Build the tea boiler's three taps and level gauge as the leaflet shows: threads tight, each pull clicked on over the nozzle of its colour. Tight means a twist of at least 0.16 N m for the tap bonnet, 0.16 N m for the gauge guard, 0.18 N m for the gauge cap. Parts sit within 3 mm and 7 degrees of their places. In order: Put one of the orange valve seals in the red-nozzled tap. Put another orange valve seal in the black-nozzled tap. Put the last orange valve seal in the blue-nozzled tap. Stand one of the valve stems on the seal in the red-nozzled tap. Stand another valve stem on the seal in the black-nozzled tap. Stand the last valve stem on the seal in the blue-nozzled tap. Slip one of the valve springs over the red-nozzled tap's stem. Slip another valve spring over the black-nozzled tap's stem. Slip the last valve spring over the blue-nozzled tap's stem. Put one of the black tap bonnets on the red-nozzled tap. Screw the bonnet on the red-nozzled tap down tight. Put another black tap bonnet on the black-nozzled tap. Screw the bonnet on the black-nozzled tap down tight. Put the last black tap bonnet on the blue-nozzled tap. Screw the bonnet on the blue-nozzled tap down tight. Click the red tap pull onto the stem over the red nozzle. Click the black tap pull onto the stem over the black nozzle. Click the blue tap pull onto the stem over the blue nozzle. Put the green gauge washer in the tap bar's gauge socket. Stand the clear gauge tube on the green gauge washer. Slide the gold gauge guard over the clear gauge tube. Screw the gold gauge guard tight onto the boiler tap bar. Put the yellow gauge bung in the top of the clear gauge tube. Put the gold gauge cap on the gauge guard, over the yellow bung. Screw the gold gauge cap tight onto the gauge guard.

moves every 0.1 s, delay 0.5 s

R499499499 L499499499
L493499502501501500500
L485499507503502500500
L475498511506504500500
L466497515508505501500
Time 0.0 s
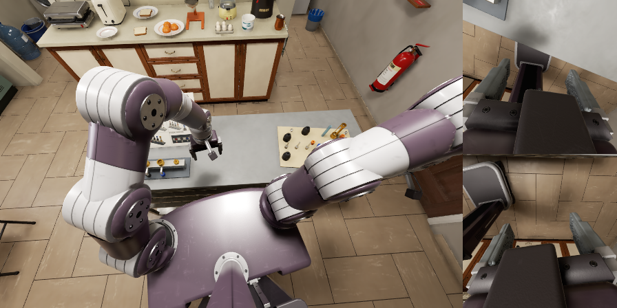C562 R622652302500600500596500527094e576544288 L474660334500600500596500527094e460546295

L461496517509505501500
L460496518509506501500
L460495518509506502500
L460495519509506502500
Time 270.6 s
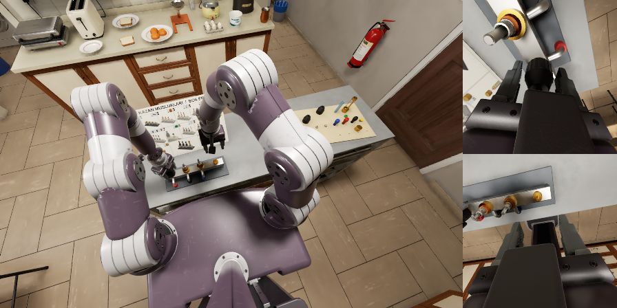C562 R481667345500600500596500528060e506553313 L424700328500600500466500406053e426573320

L500500498500500500497
hold
L501499499500500500497
L501499499
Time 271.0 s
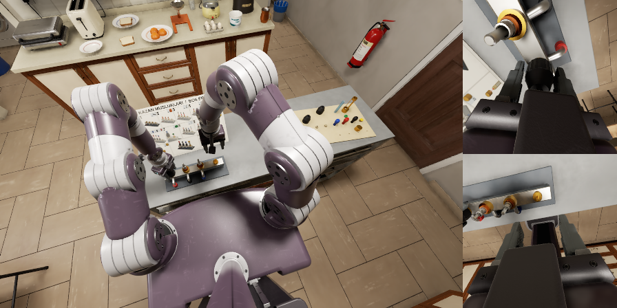C562 R481667345500600500596500528060e506553313 L424700329500600500466500406047e427573320

L501499498500500500497
hold
L501499498500500500497
hold
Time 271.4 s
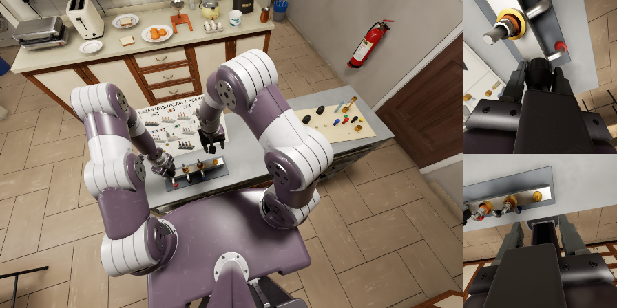C562 R481667345500600500596500528060e506553313 L424700329500600500466500406043e426573320

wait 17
L501499498500502500500
L501499498500506500500
L501499498500510500500
L501499498500510500500
L501499498500496500500
hold
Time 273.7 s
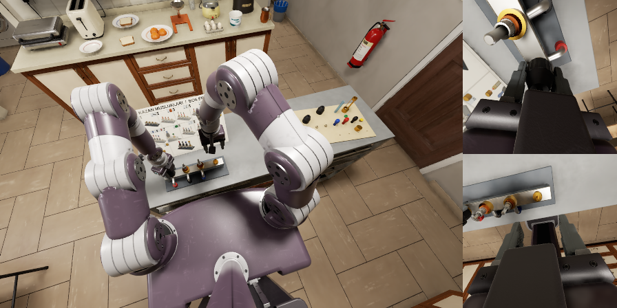C562 R481667344500600500596500528060e506553313 L424700328500600500465500406042e426573320

hold
hold
hold
L501499499500500500521
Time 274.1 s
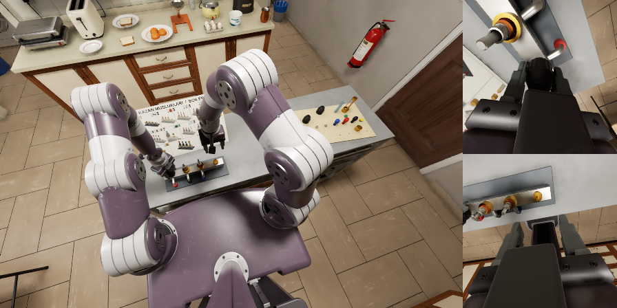C562 R481667344500600500596500528060e506553313 L424700328500600500456500410042e426573320

hold
hold
hold
hold
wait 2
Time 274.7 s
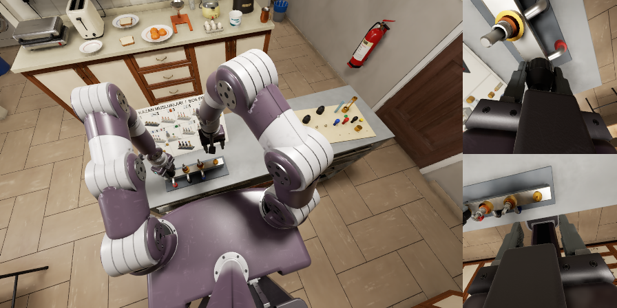C562 R481667344500600500596500528060e506552313 L424700329500600500461500408051e426573320

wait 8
L500493498500497500500
L500486498500493500500
Re500501501 L501478498500489500500e503481489
L501471499500486500503e505476483
L502465497499483499500
L504459498500482499496
Re497497504 L501471499500483499500e504482487
